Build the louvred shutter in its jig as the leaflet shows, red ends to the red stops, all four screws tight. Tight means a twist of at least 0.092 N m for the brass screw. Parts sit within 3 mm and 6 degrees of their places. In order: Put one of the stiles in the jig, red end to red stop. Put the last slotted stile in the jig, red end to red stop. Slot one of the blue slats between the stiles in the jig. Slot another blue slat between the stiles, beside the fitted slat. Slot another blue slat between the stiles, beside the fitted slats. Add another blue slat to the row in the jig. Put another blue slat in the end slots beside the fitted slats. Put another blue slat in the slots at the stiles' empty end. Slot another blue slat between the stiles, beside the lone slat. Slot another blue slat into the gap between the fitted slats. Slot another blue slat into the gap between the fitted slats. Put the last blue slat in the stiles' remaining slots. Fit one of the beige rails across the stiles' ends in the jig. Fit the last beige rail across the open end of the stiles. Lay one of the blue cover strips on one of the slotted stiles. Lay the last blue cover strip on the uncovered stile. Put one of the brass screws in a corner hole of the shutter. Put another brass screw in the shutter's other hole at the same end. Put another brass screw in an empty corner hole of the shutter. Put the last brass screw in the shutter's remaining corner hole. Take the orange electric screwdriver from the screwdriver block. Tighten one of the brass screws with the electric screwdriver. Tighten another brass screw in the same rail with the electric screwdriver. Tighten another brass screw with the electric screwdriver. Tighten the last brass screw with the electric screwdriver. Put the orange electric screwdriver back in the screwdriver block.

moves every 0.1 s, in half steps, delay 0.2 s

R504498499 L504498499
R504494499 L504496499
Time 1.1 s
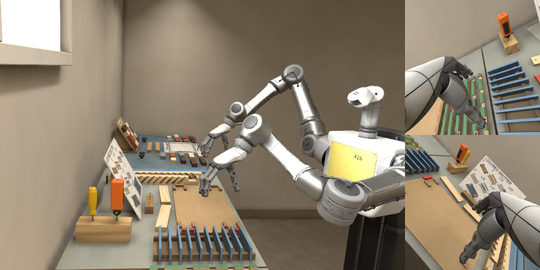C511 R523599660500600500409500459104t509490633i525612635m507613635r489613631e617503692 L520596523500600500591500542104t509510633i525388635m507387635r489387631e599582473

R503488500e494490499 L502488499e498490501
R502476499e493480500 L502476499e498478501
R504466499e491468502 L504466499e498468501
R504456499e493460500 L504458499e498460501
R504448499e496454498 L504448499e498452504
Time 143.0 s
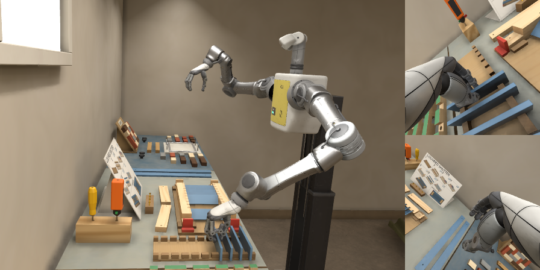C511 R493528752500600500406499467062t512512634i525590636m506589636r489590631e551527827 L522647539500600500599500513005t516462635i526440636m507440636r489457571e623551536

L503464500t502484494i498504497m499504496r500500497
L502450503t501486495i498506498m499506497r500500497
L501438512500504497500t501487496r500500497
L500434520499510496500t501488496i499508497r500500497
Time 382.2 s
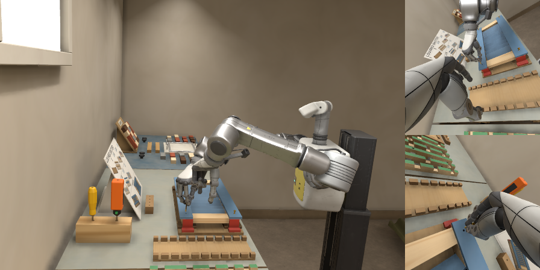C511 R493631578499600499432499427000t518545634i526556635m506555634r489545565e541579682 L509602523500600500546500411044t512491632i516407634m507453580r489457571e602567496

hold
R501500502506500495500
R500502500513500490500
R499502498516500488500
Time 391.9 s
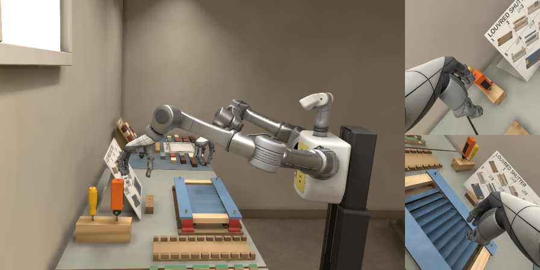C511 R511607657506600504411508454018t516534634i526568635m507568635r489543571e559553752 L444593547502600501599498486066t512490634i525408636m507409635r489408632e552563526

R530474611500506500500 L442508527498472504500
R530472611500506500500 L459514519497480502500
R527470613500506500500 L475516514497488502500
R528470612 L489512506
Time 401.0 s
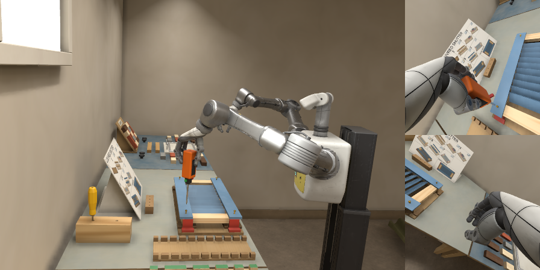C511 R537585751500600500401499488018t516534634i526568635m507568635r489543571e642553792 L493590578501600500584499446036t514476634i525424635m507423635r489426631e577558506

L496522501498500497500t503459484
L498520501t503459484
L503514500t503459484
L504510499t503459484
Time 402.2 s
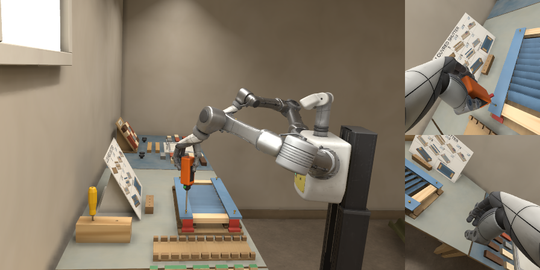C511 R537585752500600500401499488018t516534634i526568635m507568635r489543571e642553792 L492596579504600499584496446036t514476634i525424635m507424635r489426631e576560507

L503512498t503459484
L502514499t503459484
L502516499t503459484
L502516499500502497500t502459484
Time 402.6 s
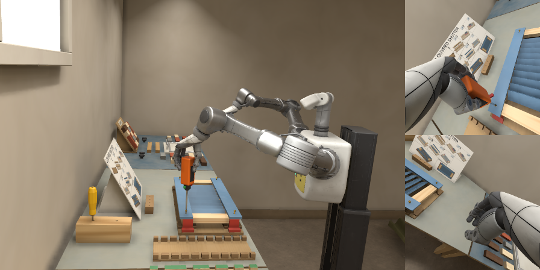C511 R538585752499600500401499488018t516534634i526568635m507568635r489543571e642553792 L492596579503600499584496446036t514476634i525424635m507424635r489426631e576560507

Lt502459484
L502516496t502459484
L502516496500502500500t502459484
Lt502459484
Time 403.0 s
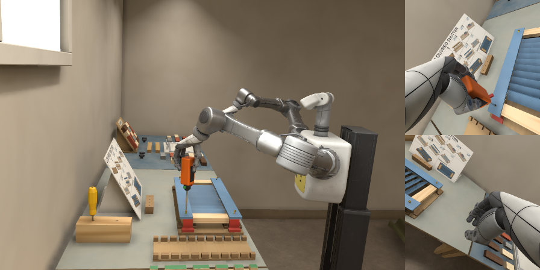C511 R538586752499600500401499488018t516534634i526568635m507568635r489543571e642553792 L492596579504600499584496445036t514476634i525424635m507424635r489426631e575560507

Lt502459484
L503516498500502497500t502459484
Lt502459484
Lt502459484
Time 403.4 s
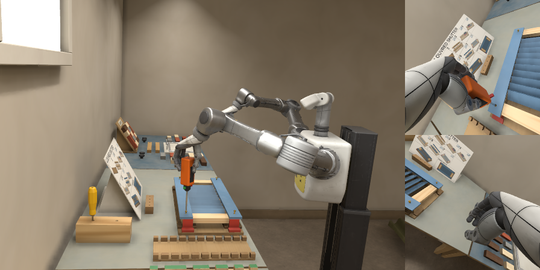C511 R538585752499600500401499488018t516534634i526568635m507568635r489543571e642553792 L492597579503600499583496444036t514476634i525424635m507424635r489426631e576561507

L503516498t502459484
L503516498499502498500t502459484
Lt502459484
Lt502459484
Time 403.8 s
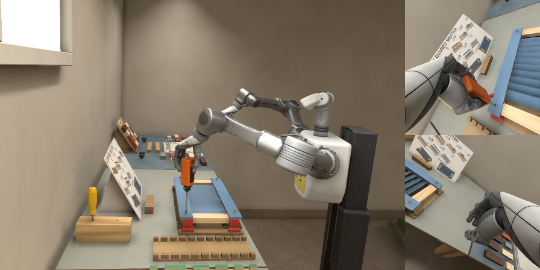C511 R538585752499600500401499488018t516534634i526568635m507568635r489543571e642553792 L492597579504600499583496444036t514476634i525424635m507424635r489426631e576561507

L502516496500502500500t502459484
Lt502459484
L503516498t502459484
L503516498500502497500t502459484
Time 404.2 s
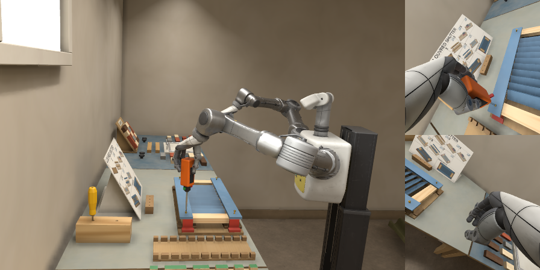C511 R538585752499600500401499488018t516534634i526568635m507568635r489543571e642553792 L492598579503600498582497443036t514476634i525424635m507424635r489426631e576561507

Lt502459484
Lt502459484
L503516498t502459484
Lt502459484
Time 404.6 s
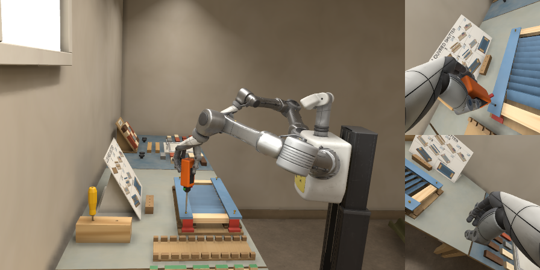C511 R538585752499600500401499488018t516534634i526568635m507568635r489543571e642553792 L492598579504600498581496442036t514476634i525424635m507424635r489426631e576561507

L503516498499502498500t502459484
Lt502459484
Lt502459484
L502516496502502499500t502459484
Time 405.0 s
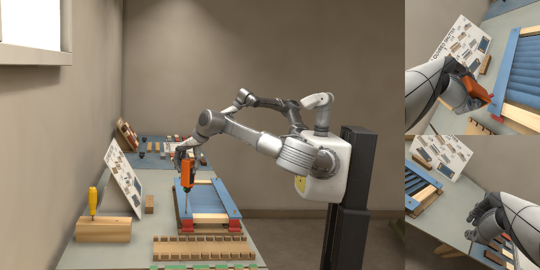C511 R538585752499600500401499488018t516534634i526568635m507568635r489543571e642553792 L492598579503600498581496442036t514476634i525424635m507424635r489426631e576561507

Lt502459484
L503516498t502459484
L500498497500500500500t502460484
Lt502460484
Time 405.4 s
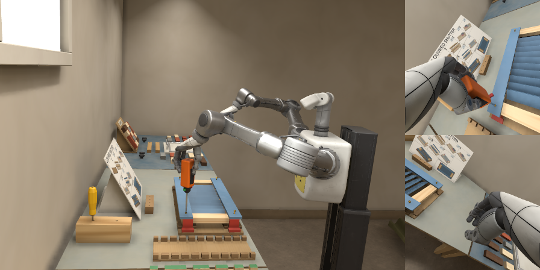C511 R538585752499600500401499488018t516534634i526568635m507568635r489543571e642553792 L492599579503600499581497442036t514476634i524424635m506424635r489427631e576561506

Lt502460484
Lt502460484
Lt502460484
Lt501460484
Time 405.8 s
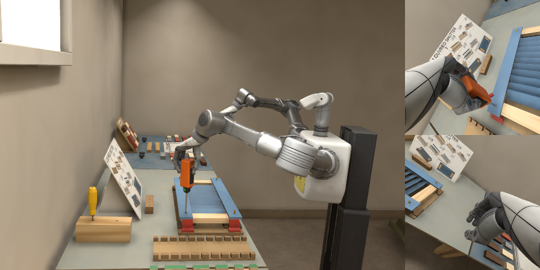C511 R537585752500600500401500488018t516534634i526568635m507568635r489543571e642553792 L492598579503600499582496443036t514475634i524423636m506424635r488427631e576561506

L504500499500500500500t501460484
L504498499500496500500t501460484
L503496500500492500500t501460484
L503492500500490500500t501460484
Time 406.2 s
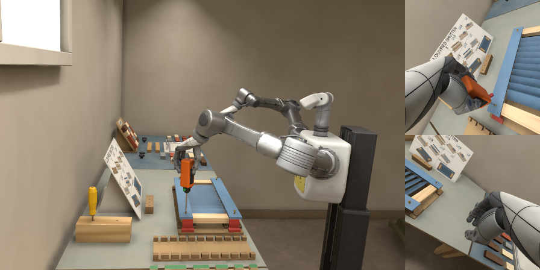C511 R537585752500600500401499488018t516534634i526568635m507568635r489543571e642553792 L492598579503600499583497444036t514475634i524424636m506424635r488427631e576561506

L503482500500490500500t501460484
L504472499t501459484
L512466499500502500500t501459484
L520466500500512500500t501459484
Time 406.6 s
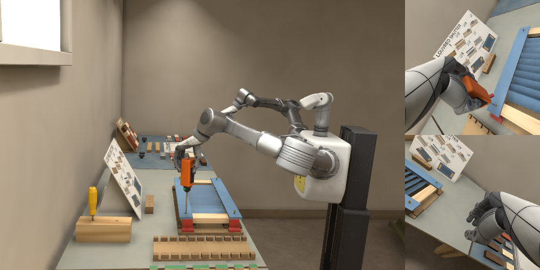C511 R537585751500600500401500488018t516534634i526568635m507568635r489543571e642553792 L492596579504600499587496451036t514476634i525424636m507424635r489426631e576560507

L531470504500522500500t501459484
L538480506500528500500t501459484
L546486507500534500500t501459484
L552492505500538500500t501459484
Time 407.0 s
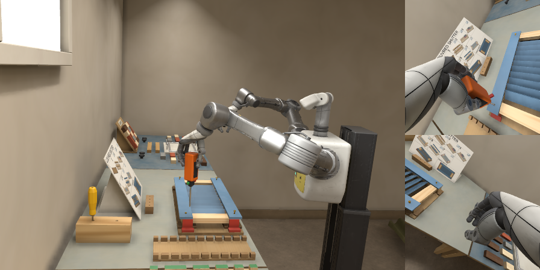C511 R537585751500600500401500488018t516534634i526568635m507568635r489543571e642553792 L496591579504600499581496442036t514476634i525424636m507424635r489426631e578559506

L554492504500538500500t501459484
L551492504499538498500t501459484
L549492505499538498500t501459484
L550492507500538497500t501459484
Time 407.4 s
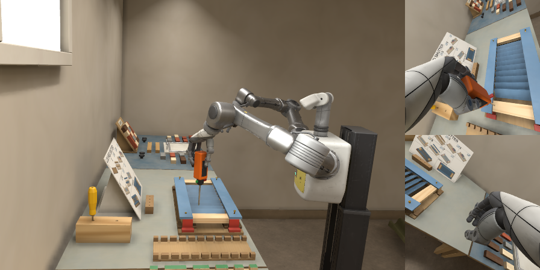C511 R538585751500600500401500488018t516534634i526568635m507568635r489543571e642553792 L507590580502600497561496421036t514476634i525424636m507424635r489426631e583558503

L555494506500538497500t501459484
L556494504500538497500t501459484e516490495
L556496504499538498500t501459484e512494496
L555494506499538498500t501459484r501505499e508498497
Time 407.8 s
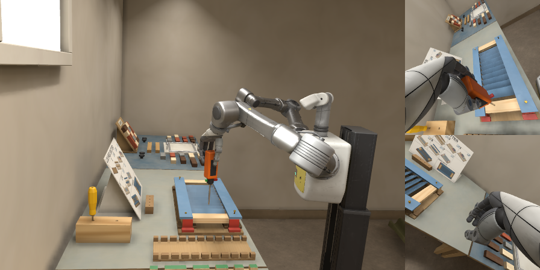C511 R537585751500600500401500488018t516534634i526568635m507568635r489543571e642553792 L518589581502600496538496408036t514476634i525424636m507424635r489426631e586557502

L553496507499538498500t501459484
L550494507500538497500t501459484
L552494508500540497500t501459484
L553494510499538498500t501459484
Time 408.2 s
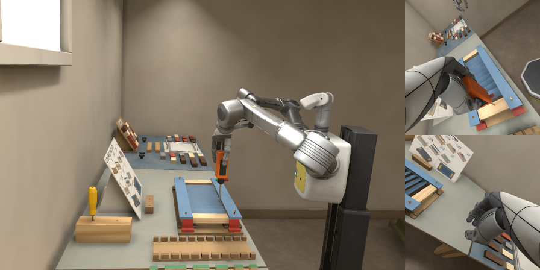C511 R537585751500600500401500488018t516534634i526568635m507568635r489543571e642553792 L527589583501600495516495401036t514476634i525424636m507424635r489426632e588556502

L553496510499536498500t501459484
L549498508499534498500t501459484
L541502504500528497500t501459484
L530506502502522499500t501459484
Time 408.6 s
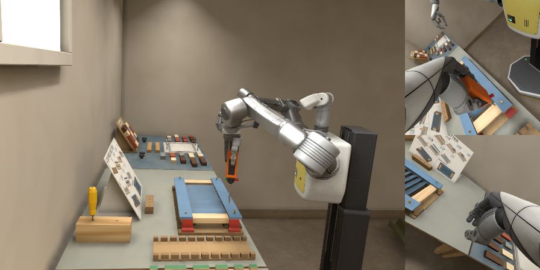C511 R537585751500600500401500488018t516534634i526568635m507568635r489543571e642553792 L538588585500600494487494401036t514476634i525424636m507424635r489426632e588556501

L517508499500512500500t501459484
L510508500499506498500t501459484
Lt501459484
Lt501459484
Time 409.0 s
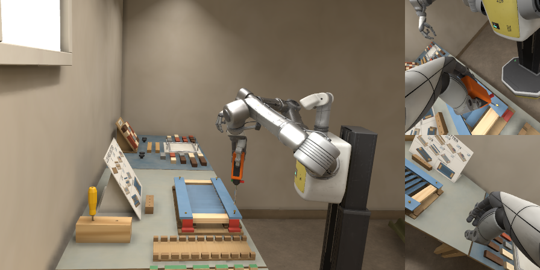C511 R537585751500600500401500488018t516534634i526568635m507568635r489543571e642553792 L542590585500600494476495403036t514476634i525424636m507424635r489426632e588557501

Lt501459484
Lt501459484
Lt501459484
L502504499501498502500t501459484
L502510496503496500500t501459484
L503516498503496500500t501459484
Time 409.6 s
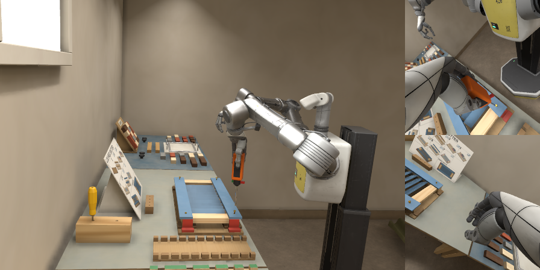C511 R537585752500600500401500488018t516534634i526568635m507568635r489543571e642553792 L542591585500600495476495403036t514476634i525424636m507424635r489426632e588557501

L503518498503498500500t501459484
L503518500t501459484
L503516500t501459484
L503510500t501459484
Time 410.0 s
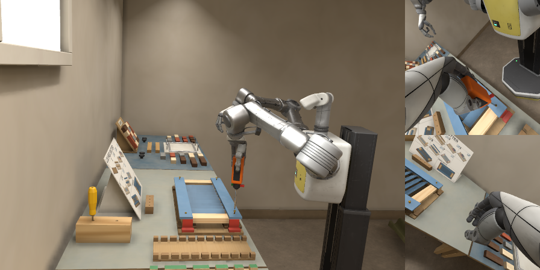C511 R537585751500600500401500488018t516534634i526568635m507568635r489543571e642553792 L542595585501600496478497402036t514476634i525424636m507424635r489426632e590558500

L503506500t501460484
Lt501459484
Lt501459484
Lt501460484
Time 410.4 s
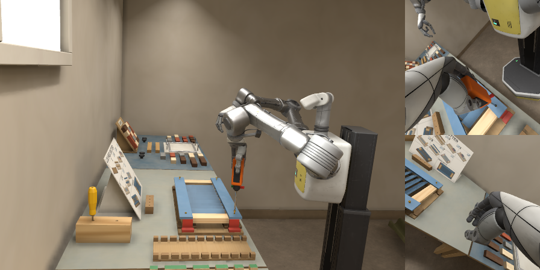C511 R538585752499600500401499488018t516534634i526568635m507568635r489543571e642553792 L542596585500600496478497402036t514476634i525424636m507424635r489426632e590558500

Lt501460484
Lt501460484
Lt501459484
Lt501460484
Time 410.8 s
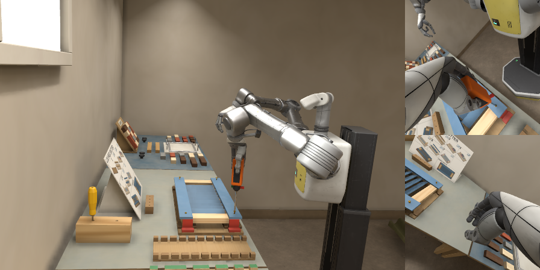C511 R537586752500600500401500488018t516534634i526568635m507568635r489543571e642553792 L542596585500600496478497402036t514476634i525424636m507424635r489426632e590558500

Lt501460484
Lt501460484
Lt501460484
Lt501460484r500506498
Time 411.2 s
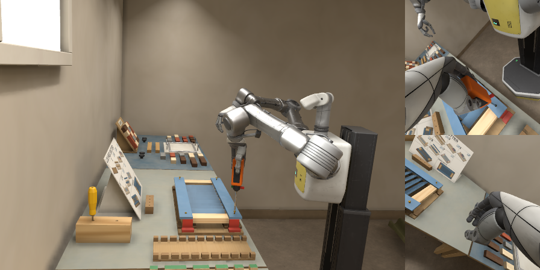C511 R537585752500600500401499488018t516534634i526568635m507568635r489543571e642553792 L542596585500600496478497402036t514476634i525424636m507424635r489426632e590558500

Lt501460485
Lt501459484
Lt501459484r501505499
Lt501459484
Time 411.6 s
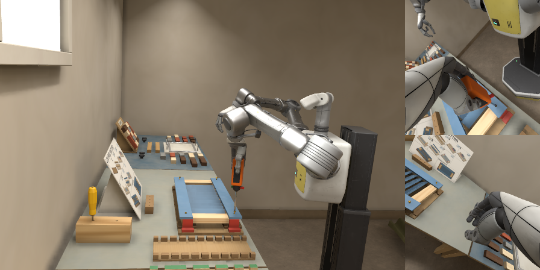C511 R537585752500600500401499488018t516534634i526568635m507568635r489543571e642553792 L542596585500600496478497402036t514476634i525424636m507424635r489427631e590558500

Lt501459484
Lt501460485
Lt501460485
Lt501459484
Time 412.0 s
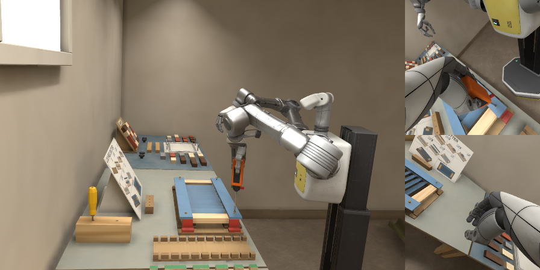C511 R537585752500600500401499488018t516534634i526568635m507568635r489543571e642553792 L542596585500600496478497402036t514476634i525424636m507424635r489426631e590558500

Lt501459484
Lt501460485
Lt501460485
Lt501460485
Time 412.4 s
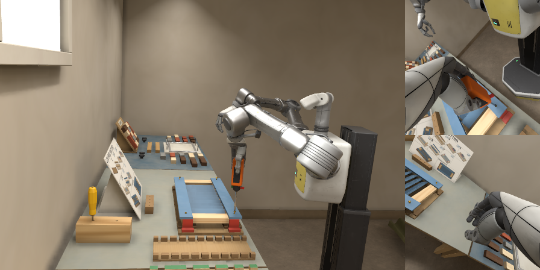C511 R537585752500600500401499488018t516534634i526568635m507568635r489543571e642553792 L542596585500600496478497402036t514476634i525424636m507424635r489426631e590558500

Lt501459484
Lt501459485
Lt501460485
Lt501460485
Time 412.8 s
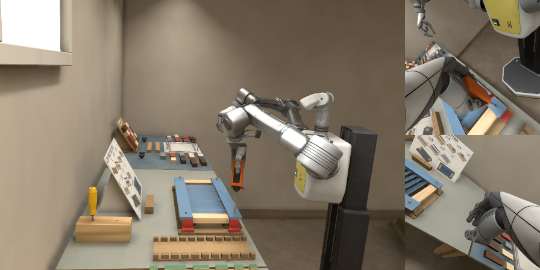C511 R537585752500600500401499488018t516534634i526568635m507568635r489543571e642553792 L542596585500600496478497402036t514476634i525424636m507424635r489426631e590558500

Lt501459485
Lt501459485
Lt501459484
Lt501459484
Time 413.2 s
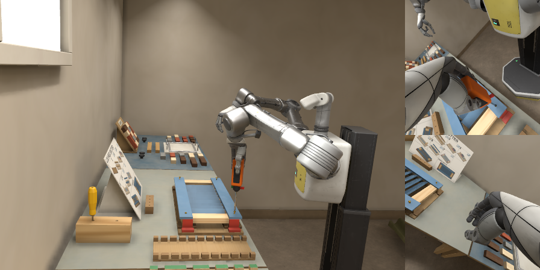C511 R537585752500600500401499488018t516534634i526568635m507568635r489543571e642553792 L542596585501600496478497402036t514476634i525424636m507424635r489426631e590558500

Lt501459484
Lt501459484
Lt501459484
Lt501459484
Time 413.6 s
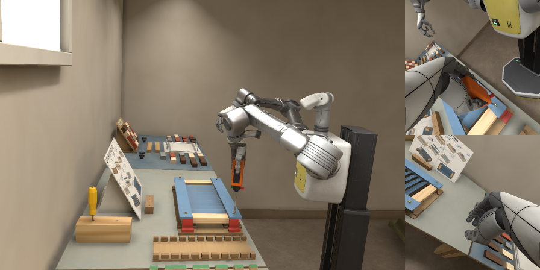C511 R537585752500600500401499488018t516534634i526568635m507568635r489543571e642553792 L542596585501600496478497402036t514476634i525424636m507424635r489426631e590558500

Lt501459484
Lt501459484
Lt501459484
Lt501459484
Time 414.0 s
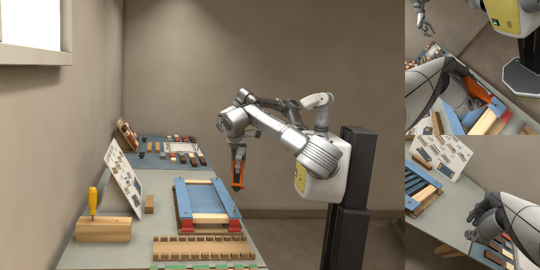C511 R537585752500600500401499488018t516534634i526568635m507568635r489543571e642553792 L542596585501600496478497402036t514476634i525424636m507424635r489426631e590558500

Lt501459484
Lt501459485
Lt501459485
Lt501459484
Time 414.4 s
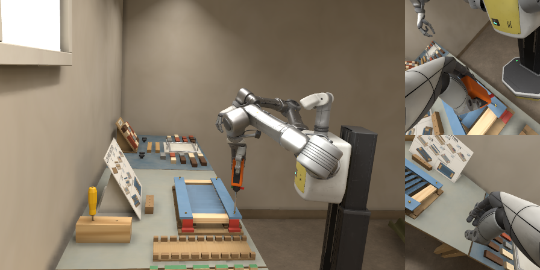C511 R537585752500600500401499488018t516534634i526568635m507568635r489543571e642553792 L542596585501600496478497402036t514476634i525424636m507424635r489426631e590558500

Lt501459484
L502504499t501459484
L503508498t501459485
L503510498t501459485
Lt501459484
L500510497500502500500t501459484
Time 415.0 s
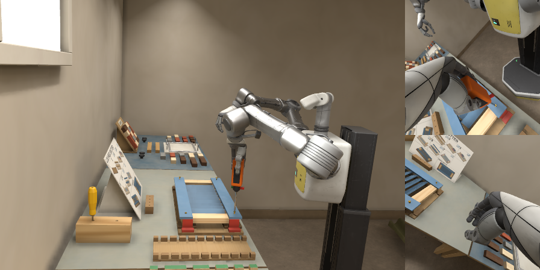C511 R538585752499600500401499488018t516534634i526568635m507568635r489543571e642553792 L542597585500600496478497402036t514476634i525425635m507424635r489426631e590558500

L500512497t501459484
Lt501459484
L503512498500502500500t501460485
Lt501459485
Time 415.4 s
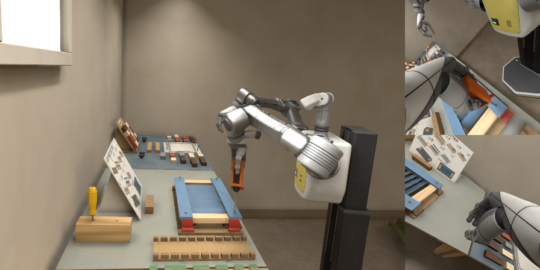C511 R538585752499600500401499488018t516534634i526568635m507568635r489543571e642553792 L542597585500600497477497403036t514476634i525425635m507424635r489426631e590559500

Lt501459484
L502510496499502498500t501459484
Lt501459484
L502510499500502500500t501459485
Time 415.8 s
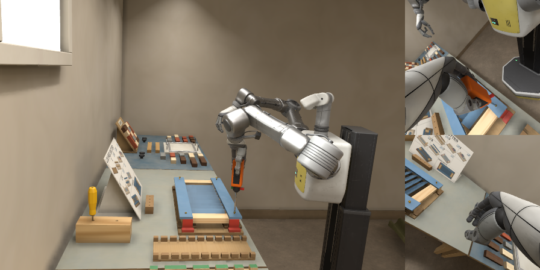C511 R538585752499600500401499488018t516534634i526568635m507568635r489543571e642553792 L542597585500600496476497403036t514476634i525425635m507424635r489426631e590559500

L502510499t501459484
Lt501459484
L502512496500502500500t501459484
Lt501459485
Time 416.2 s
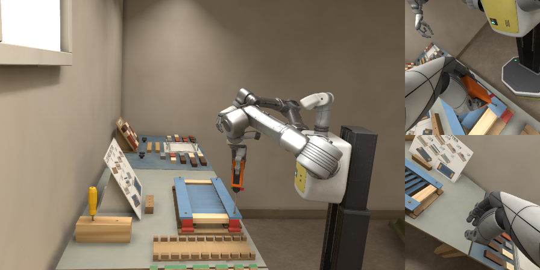C511 R538585752499600500401499488018t516534634i526568635m507568635r489543571e642553792 L542598585500600497476497403036t514476634i525425635m507424635r489426631e590559500

Lt501459485
L502510499499502498500t501459484
L502510499t501459484
L502510499t501459484
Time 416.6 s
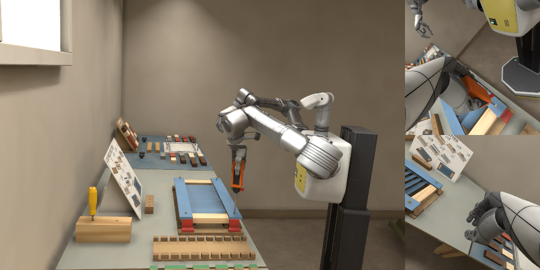C511 R538585752499600500401499488018t516534634i526568635m507568635r489543571e642553792 L542598585500600497475497403036t514476634i525425635m507424635r489426631e590559500

L502510496500502500500t501459485
L502510496t501459485
L503510498t501459484
L502512499t501459484
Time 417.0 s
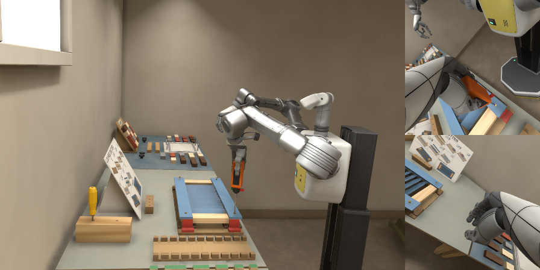C511 R538585752499600500401499488018t516534634i526568635m507568635r489543571e642553792 L542599585500600496474496404036t514476634i525425635m507424635r489426631e589559500

L500512497500502500500t501460485
Lt501460485
L499498498500500500500t501460485
Lt501460485
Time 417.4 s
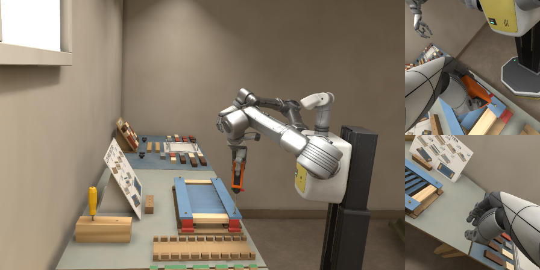C511 R538585752499600500401499488018t516534634i526568635m507568635r489543571e642553792 L542599585500600497475497403036t514476634i524424635m506424635r489427631e590559500

Lt501460485r501505499
Lt501460485
Lt501460485
Lt501460485
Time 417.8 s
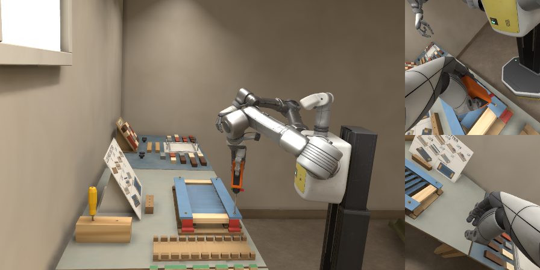C511 R537585752500600500401500488018t516534634i526568635m507568635r489543571e642553792 L542598585500600497476497403036t514476634i525424635m506424635r489427632e590559500

L503500500500502500500t501460485r501506498
L503500500500498500500t501460485
L503498500500494500500t501460485
L503494500500490500500t501460485r501505499
L501486502501490502500t501459485
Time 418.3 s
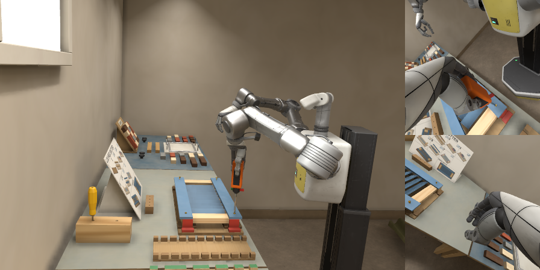C511 R537585751500600500401499488018t516534634i526568635m507568635r489543571e642553792 L542598585500600497478497402036t514476634i525424635m507424635r489427631e591559500

L502474503501494502500t501459484
L501466514t501459484r500506498
L498464530t501459484
L493472553t501459484
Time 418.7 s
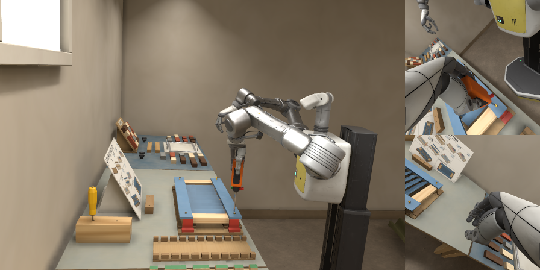C511 R537585751500600500401500488018t516534634i526568635m507568635r489543571e642553792 L542596585500600497484497401036t514476634i525425635m507424635r490426632e591558500

L490482576t501459484
L491488593498502501500t501459484
L493490602t501459484e410498557
L493492606500502500500t501459484e410496564
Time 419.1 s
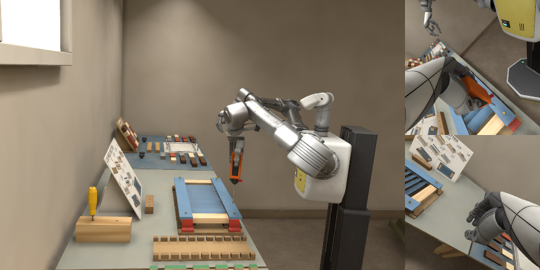C511 R537585751500600500401500488018t516534634i526568635m507568635r489543571e642553792 L540591595500600497484497401036t514476634i525425635m507424635r489427631e582559504

L493494606t501459484e415494570
L492496607501502502500t501459484e417496576
L490494609501504502500t501459484e421498581
L491494610t501459484e426494590
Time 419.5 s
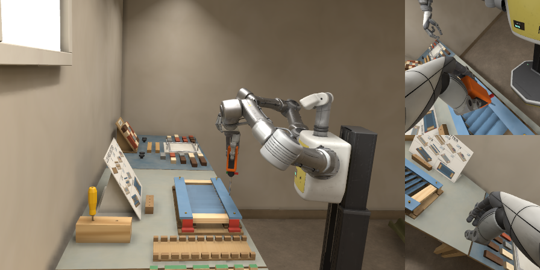C511 R537585752500600500401500488018t516534634i526568635m507568635r489543571e642553792 L538590616501600495482495402036t514476634i525425635m507424635r489427631e564558517

L490496611t501459484e432494595
L490496611501502502500t501459484e439492598
L486494609t501459484e446494600
L485492608501502502500t501459484e453494602
